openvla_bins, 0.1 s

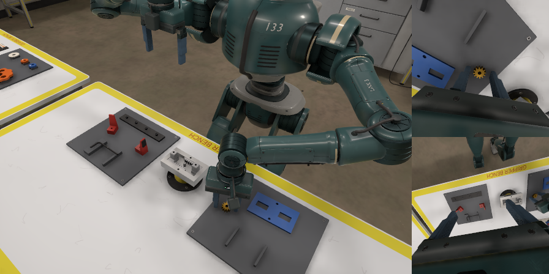R -113 -233 758, -3 73 68, 80 42 -42, 110. L 55 181 737, -2 73 68, -98 -16 14, 44. Base. Camera 1459, 3 -73 -68

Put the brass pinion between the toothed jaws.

128 128 128 128 128 128 255 128 128 128 128 128 128 9 128 128 128
